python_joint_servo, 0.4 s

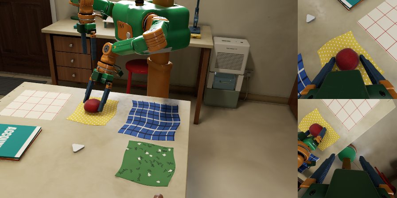R joints 109 2 -86 83 -72 97 -98, 329 28 174, 0 0 -100, 0 -100 0, 80. L joints 98 53 -119 124 51 -68 96, 403 203 28, 45 11 -89, 24 -97 0, 80. Torso joints 723. Camera 796 1087 583, -53 -70 -48, -81 58 5
right.servo_j([1.899, 0.039, -1.500, 1.441, -1.255, 1.692, -1.709])
right.gripper.move(0.080)
left.servo_j([1.711, 0.929, -2.085, 2.158, 0.893, -1.194, 1.679])
left.gripper.move(0.080)
torso.move(0.723)

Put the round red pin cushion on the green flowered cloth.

left.servo_j([1.698, 0.930, -2.089, 2.154, 0.874, -1.184, 1.684])
left.gripper.move(0.060)
